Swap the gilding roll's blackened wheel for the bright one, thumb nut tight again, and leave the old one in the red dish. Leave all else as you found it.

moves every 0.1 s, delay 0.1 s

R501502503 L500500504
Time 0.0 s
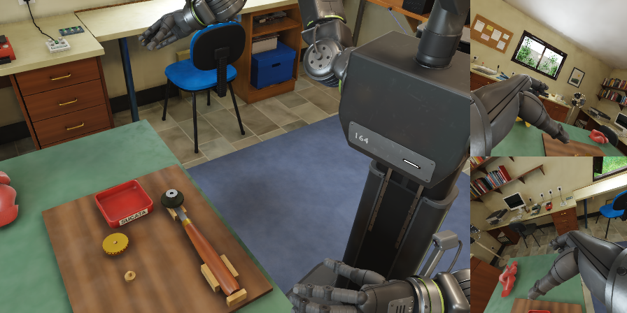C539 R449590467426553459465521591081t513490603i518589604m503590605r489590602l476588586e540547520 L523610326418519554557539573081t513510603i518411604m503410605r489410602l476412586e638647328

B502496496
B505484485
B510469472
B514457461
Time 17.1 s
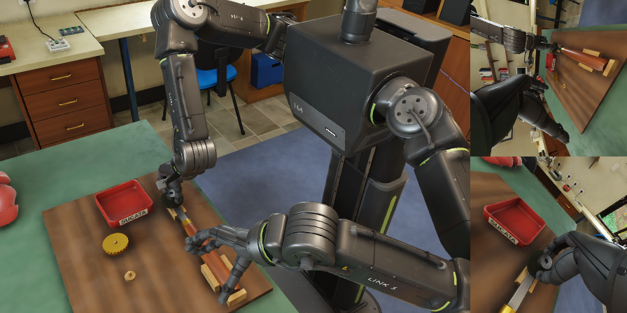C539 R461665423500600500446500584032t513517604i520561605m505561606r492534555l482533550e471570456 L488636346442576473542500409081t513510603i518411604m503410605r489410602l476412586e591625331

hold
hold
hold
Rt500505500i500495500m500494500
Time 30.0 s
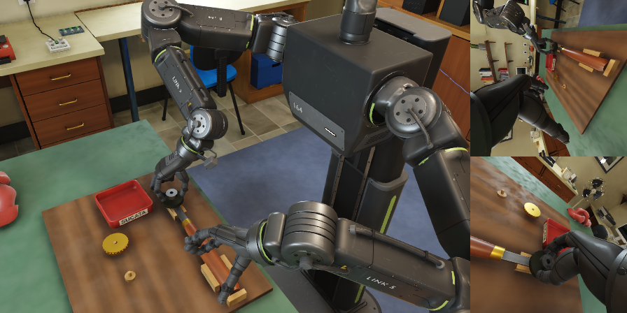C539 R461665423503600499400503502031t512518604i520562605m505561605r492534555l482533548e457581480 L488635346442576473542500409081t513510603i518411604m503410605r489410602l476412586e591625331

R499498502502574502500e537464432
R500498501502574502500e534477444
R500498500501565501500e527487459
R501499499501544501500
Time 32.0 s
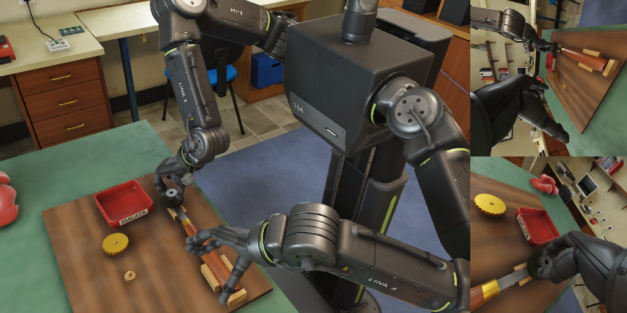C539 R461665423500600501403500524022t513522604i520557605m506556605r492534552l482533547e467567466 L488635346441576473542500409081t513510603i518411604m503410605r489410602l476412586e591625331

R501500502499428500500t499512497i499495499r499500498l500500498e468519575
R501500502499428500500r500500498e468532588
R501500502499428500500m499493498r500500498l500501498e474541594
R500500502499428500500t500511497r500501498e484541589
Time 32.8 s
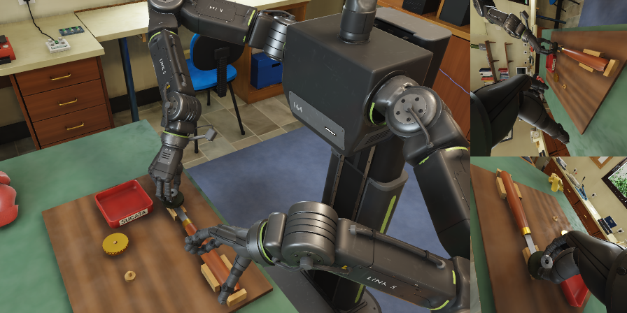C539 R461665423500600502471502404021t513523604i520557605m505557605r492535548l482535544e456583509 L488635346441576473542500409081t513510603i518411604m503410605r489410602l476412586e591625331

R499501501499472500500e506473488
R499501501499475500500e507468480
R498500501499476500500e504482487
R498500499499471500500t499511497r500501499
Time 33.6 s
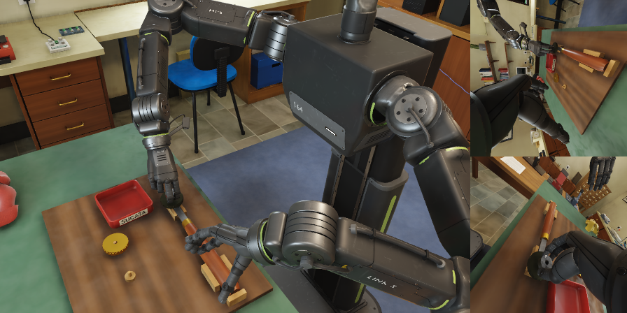C539 R460665423499600502543502410021t513523604i520556605m505556605r492536547l482535543e455591510 L488635347442576473542500409081t513510603i518411604m503410605r489410602l476412586e591625331

R501500501499433498500e494531465
R501500500499430498500e496515451
R501500500499444498500
R501500500500466499500
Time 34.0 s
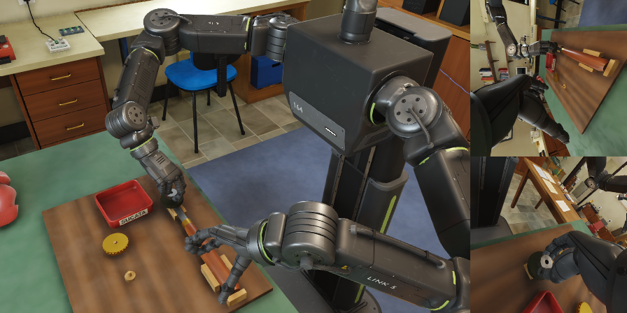C539 R460664423499600500592500461021t513523604i520556605m506556606r492536547l482535543e453599498 L487636346442576473542500409081t513510603i518411604m503410605r489410602l476412586e591625331

hold
hold
R501500501500498500500
hold
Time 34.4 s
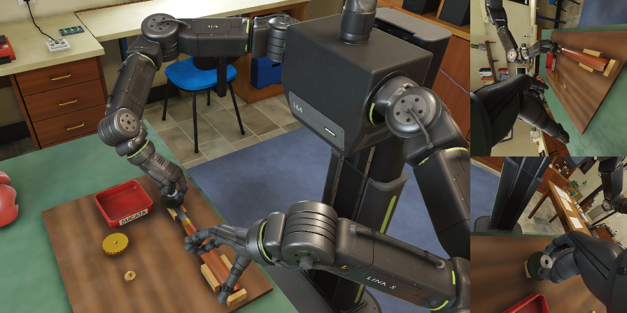C539 R461664423500600500596500473021t513523604i520556605m506556606r492536547l482535543e453599495 L488635346442576473542500409081t513510603i518411604m503410605r489410602l476412586e591625331

hold
hold
R501500501501502500500t498507498i499497499m500496498
R501501501501504500500t500502500i500499500m500499500
R501500501500512500500t500499500i500501500m500501500
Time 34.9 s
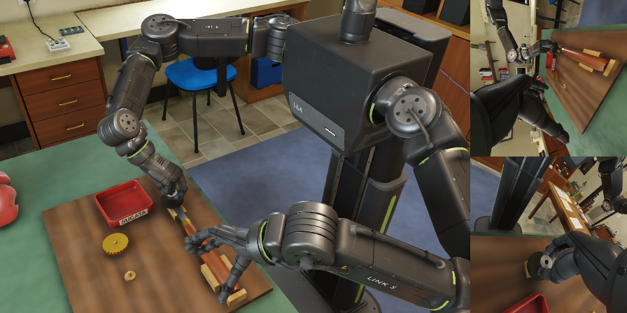C539 R461664423500600500596500472022t513522604i520556605m506557606r492536547l482535543e453599495 L488635346442576473542500409081t513510603i518411604m503410605r489410602l476412586e591625331

R501500501500523500500t500499500i500502500m500502500
R500501502500540501500t500499500i500502500m500502500e501491530
R500501502500556501500t500498500i500503500m500503500e503482539 Le497501500
R500501502500565501500t500497500i500503500m500503500
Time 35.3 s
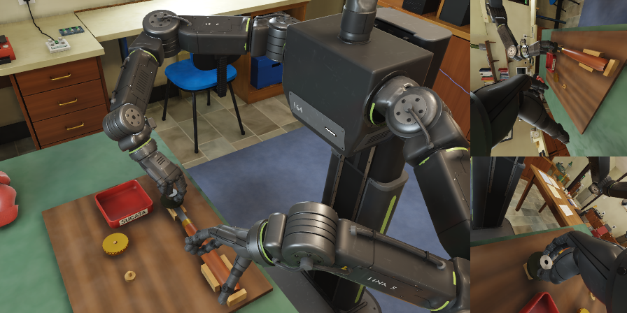C539 R460664423499600501584501446026t513521604i520559605m506559606r492536547l482535543e453598500 L488635346442576473542500409081t513510603i518411604m503410605r489410602l476412586e591625331

R501501502499568500500i500503500e508459527
R502499501498558499500i500501500m500502500r500499502l500499502
R503499501497546499500t500499500r500499503l500499503
R503499501498536499500e509454485
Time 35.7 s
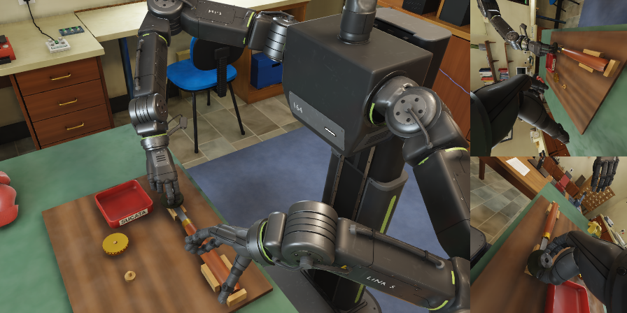C539 R460665423499600502528502404031t512518604i520562605m506562606r492535548l482535544e456587509 L488635346442576473542500409081t513510603i518411604m503410605r489410602l476412586e590626332

R504499502499530499500t500499500r500499505l501499503
R504500501499530499500m500499499l500500502e499509512
R504501501500541500500r500499504e494543525
R500501501499556501500l500500501e493553516
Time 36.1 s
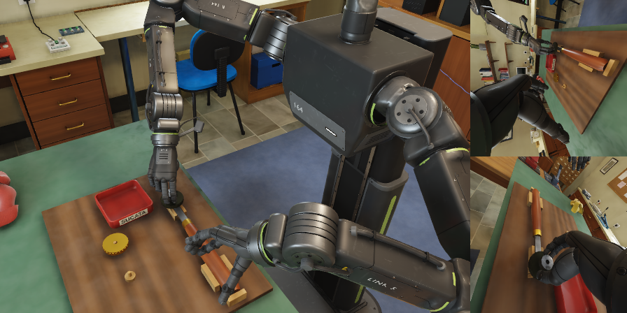C539 R462665423501600502487502401032t512517604i520561605m506562605r492534554l482534548e457583509 L488636346441576473542500409081t513510603i518411604m503410605r489410602l476412586e590626332

R497499501498567502500r500500502l501499502
R497497500498573502500m499499500e493522472
R499498499498574502500e495500446
R501499498499574502500e501476424
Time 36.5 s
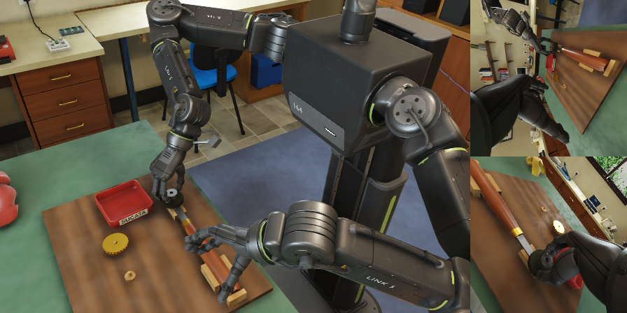C539 R461665424502600501421502438032t512517604i520561605m505562605r492534556l482533549e454593504 L488635346442576473542500409081t513510603i518411604m503410605r489410602l476412586e590626332

R501500499500574502500e513452410
R501500500501574503500e526442406
R500499501502574503500e535446413
R500498502502574503500e538459426
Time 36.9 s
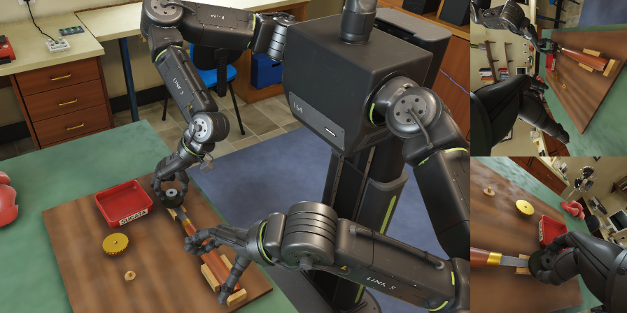C539 R462665423502600499400502505032t512517604i520561605m505561605r492534556l482533549e456583483 L488636346442576473542500409081t513510603i518411604m503410605r489410602l476412586e590626332

R500498502502574502500e535472441
R500498501502572501500e531483452
R501498500501553500500
R501499499500531500500
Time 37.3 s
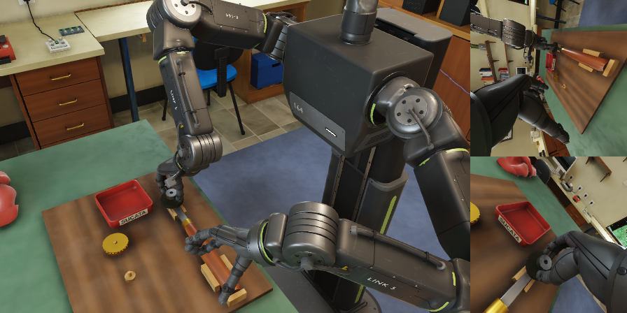C539 R461665423500600500440500580032t512517604i520561605m505561605r492534556l482533549e468572459 L488635346442576473542500409081t513510603i518411604m503410605r489410602l476412586e590626332

hold
hold
hold
hold
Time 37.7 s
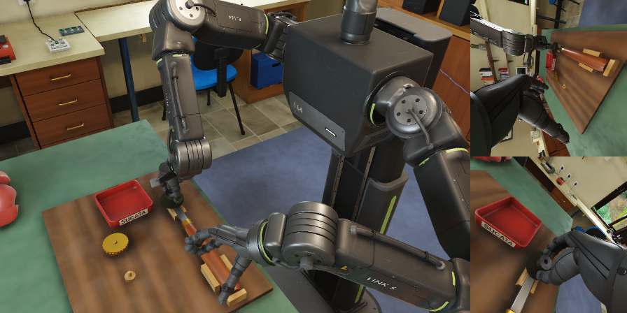C539 R461664423500600500450500586032t512517604i520561605m505561605r492534556l482533549e469572458 L488635346441576473542500409081t513510603i518411604m503410605r489410602l476412586e590626332

Rt500505500i500495500m500496500e505495496
R500501501500499500500
R500500501500498500500i500495500m501496500e509490494
R500500501500495500500t500504500i500496500m501496500e509490495
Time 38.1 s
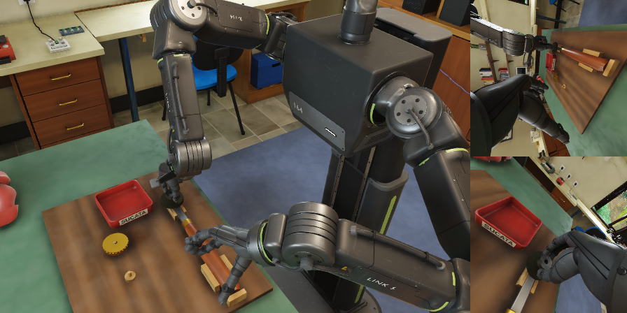C539 R461664423500600500449500586024t513521604i520557605m505558605r492534556l482533549e470571457 L488636346442576473542500409081t513510603i518411604m503410605r489410602l476412586e590626332

R501500501500485500500i499498500m500499500e508488498
R500501502500473500500t501507498i499496499m500498499r500500498l500500499
R500501502500457500500t501511497i499494498m500496498l500500498e499486512
R500501502500443500500m500496498r500500497e488491526
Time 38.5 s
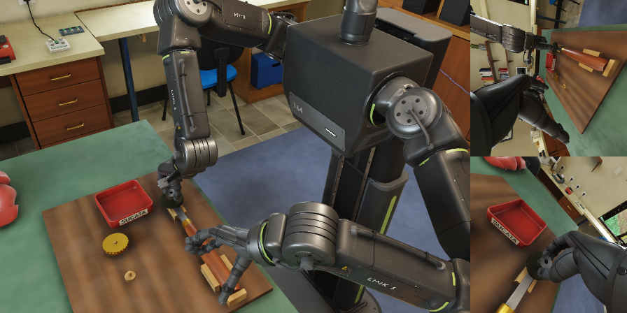C539 R461664423500600500434500575022t513522604i520557606m505556605r492534555l482533549e472568456 L488635346441576473542500409081t513510603i518411604m503410605r489410602l476412586e590626332

R501500502500434500500t500511497i499493498l501500498e477499541
R501500502500429500500i499494498r500500498l501500498e473502551
R501500502499428500500t500513497i499492498m500495499r500500498e470509563
R501500502499427500500r500500498l500500498e467521578
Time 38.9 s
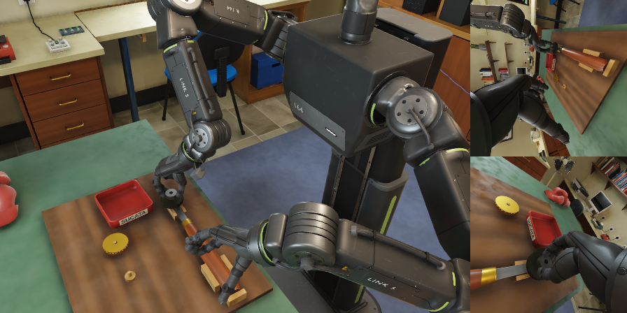C539 R461664423501600501401500511021t513523604i520556605m505556604r492534552l483533546e467567466 L488635346441576473542500409081t513510603i518411604m503410605r489410602l476412586e590626332

R501500501499427500500e468534590
R501500502499427500500r500500498l500500498e476541593
R500501502498427500500e486540588
R500501503498430500500e496530568
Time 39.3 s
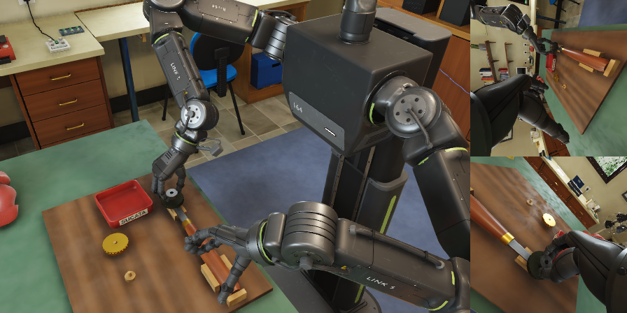C539 R461664423501600502424502435020t512523604i520556605m505556605r492534550l483533544e457576492 L487635346441576473542500409081t513510603i518411604m503410605r489410602l476412586e590626332

R499500502497443501500r499501498l500501499e501515544
R499500501497457500500
R500500501498468500500e504484501
R500501501499474499500
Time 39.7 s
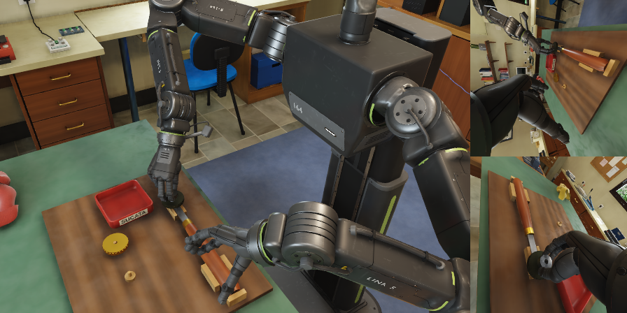C539 R461664423500600501481501402020t512524604i520557605m505556605r491534548l482534543e457581509 L488635346441576473542500409081t513510603i518411604m503410605r489410602l476412586e591626331

R500501501499476500500e507468478
R499501500499477500500t501507498i499494499m500496499r500501499l500501500e504481484
R499501499499471501500t501508498i499493499
R499501500500463501500t500509497i499492498r500501499
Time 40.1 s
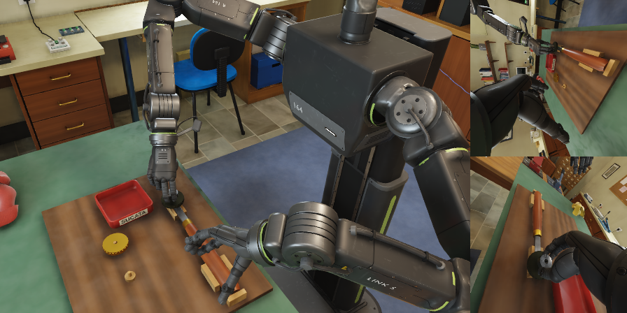C539 R461664423500600501505501400021t513523604i520557606m505556605r491535547l482535543e458575504 L488635346441576473542500409081t513510603i518411604m503410605r489410602l476412586e591626332

R500500502500454500500t499509497i499494498m500497499r500501500
R500500502499445498500t499512497
R500500502499436498500t499512497i499492498m500496499
R501500501499430498500e494532462
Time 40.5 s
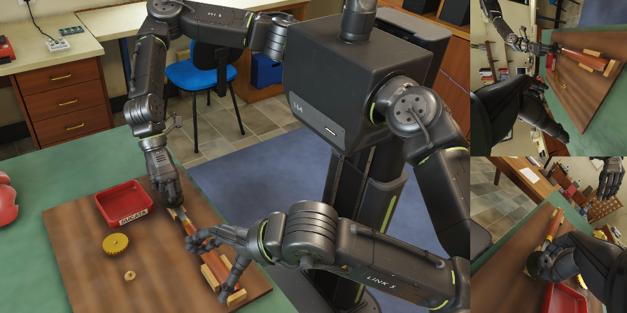C539 R460664423499600501561502421020t513524604i520557605m505556605r492536547l482535543e454594507 L488635346442576473542500409081t513510603i518411604m503410605r489410602l476412586e590626332

R502500501499430498500m499495498e496516450
R502500500499447498500
Rm500495498
hold
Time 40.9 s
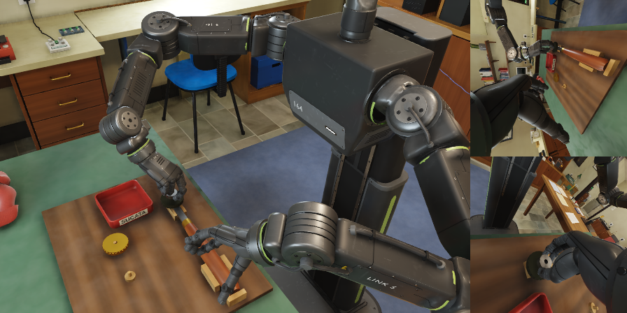C539 R460664423500600499596499472020t513523604i520556605m505555605r492536547l482535543e453599495 L487635346442576473542500409081t513510603i518411604m503410605r489410602l476412586e591625332

R501500502
Rt500510497i499494498m500497499
Rt500508498m500498500
Rt500505499i500497500m500499500
R501500502500501500500t500501500i500499500m500499500
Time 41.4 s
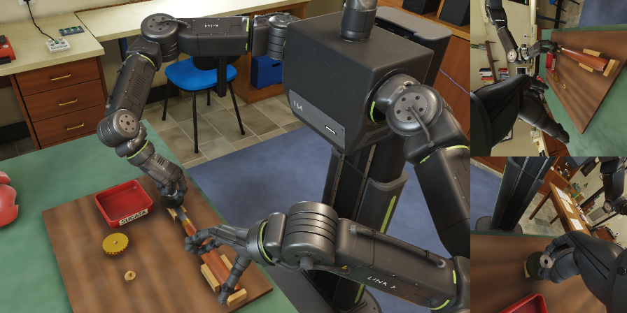C539 R461664423500600500597500475021t512523604i520557605m505556605r492536547l482535543e453599494 L488635346442576473542500409081t513510603i518411604m503410605r489410602l476412586e591625332

R501500502500507500500t500499500i500501500m500500499
R501500502500516500500t500499500i500501500m500501500
R500501502500529500500t500499500i500502500m500502500
R500501502500544500500t500498500i500503500m500503500e501489533 Le497501500
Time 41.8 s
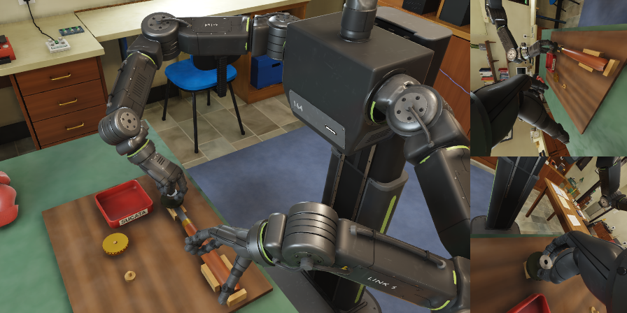C539 R461664423500600500592500461025t512520605i520558606m505557605r492536547l482535543e453598498 L488635346441576473542500409081t513510603i518411604m503410605r489410602l476412586e591625332

R500501502500556500500t501496500i500504500m500504500
R501500502500563500500t500497500
R501500501499561500500e506466524
R502499501498552500500r500500501l500499502
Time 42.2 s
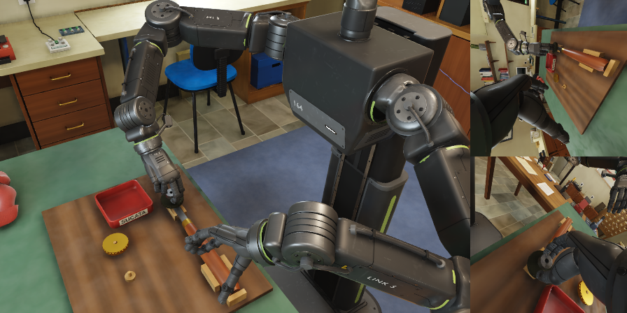C539 R460665423499600502557502418031t512517605i520562606m505561605r492536547l482535543e454594507 L488635346441576473542500409081t513510603i518411604m503410605r489410602l476412586e591625332

R502499500498542500500r500498505l500498503
R503499501498535500500r500499504l500498505e508454487
R504500502499535499500m500501500l500500503e505478496
R505501501500540498500r500500502l500500502e499519516
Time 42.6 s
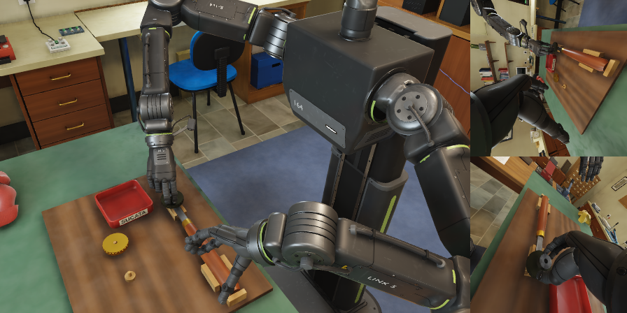C539 R460664423499600501511501401032t512517605i520562606m505561605r492535551l482533547e456581507 L488636346442576473542500409081t513510603i518411604m503410605r489410602l476412586e591625332

R503500501499547499500l501500501e496544522
R498499501499556501500r500500502l500500501
R496498500498563502500r500500502l500500501
R498498499498567502500l500500501e494519470
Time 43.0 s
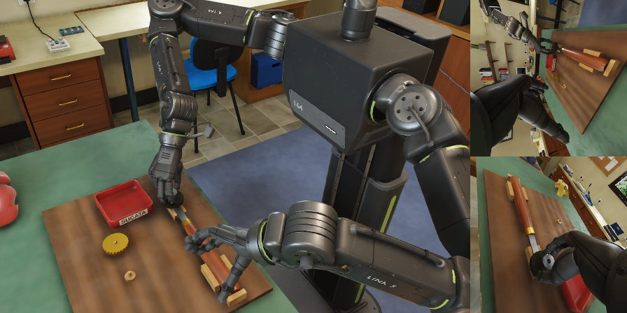C539 R461665424502600502460503409033t512517605i520562606m505562605r492534553l482533549e456589512 L488635347442576473542500409081t513510603i518411604m503410605r489410602l476412586e591625332

R500499498498568502500e495502449
R501500498499568502500r500499501e498478433
R502501499501567502500l501500501e509453415
R501500501501567502500e521440410
